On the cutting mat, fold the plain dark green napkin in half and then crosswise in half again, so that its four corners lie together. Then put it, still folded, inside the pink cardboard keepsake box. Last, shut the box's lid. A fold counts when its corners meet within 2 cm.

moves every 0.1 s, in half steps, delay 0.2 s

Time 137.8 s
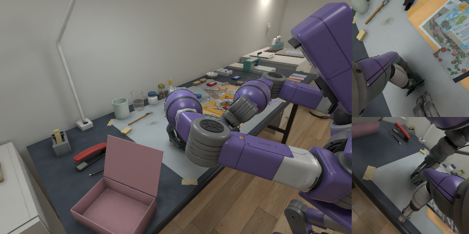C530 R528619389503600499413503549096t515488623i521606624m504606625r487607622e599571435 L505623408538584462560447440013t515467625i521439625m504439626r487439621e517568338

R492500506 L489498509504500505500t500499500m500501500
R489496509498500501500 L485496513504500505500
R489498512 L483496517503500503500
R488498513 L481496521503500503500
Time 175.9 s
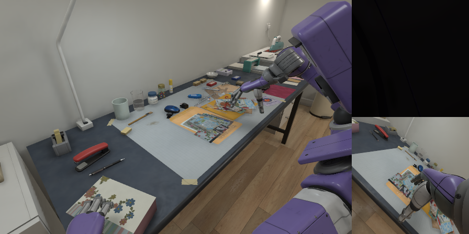C530 R571589419499600500414499551096t515488623i521606624m504606625r487607622e643559460 L457603308496584554506554416082t515501624i521404625m504405625r488404622e524590280

L545416501481500506500
L554422502482502507500
L549428503484502506500
L530456501
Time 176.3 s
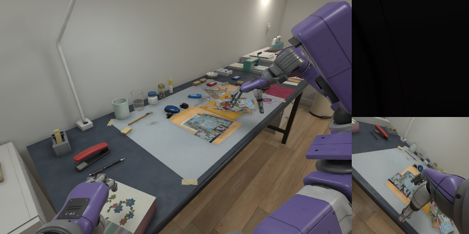C530 R571589419499600500414499551096t515488623i521606624m504606625r487607622e643559460 L462586307495592538502539408083t515502624i521404625m504404625r488404621e525584277

L510484499
L500500500
hold
hold
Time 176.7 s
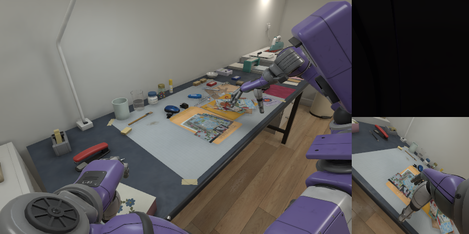C530 R571589419499600500414499551096t515488623i521606624m504606625r487607622e643559460 L469576307492595531501532405083t515502624i521404625m504404625r488404621e527581274

hold
hold
hold
hold
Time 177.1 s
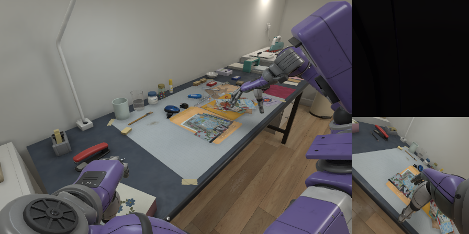C530 R571589419499600500414499551096t515488623i521606624m504606625r487607622e643559460 L469576307493595532501532405083t515502624i521404625m504404625r488404621e527581274

hold
hold
hold
hold
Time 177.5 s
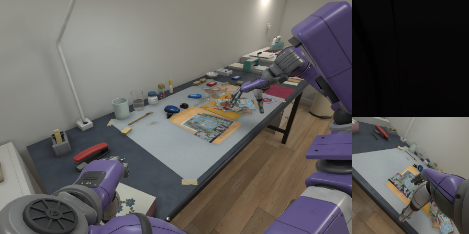C530 R571589419499600500414499551096t515488623i521606624m504606625r487607622e643559460 L469577307493594532501532405083t515502624i521404625m504404625r488404621e527581274

done
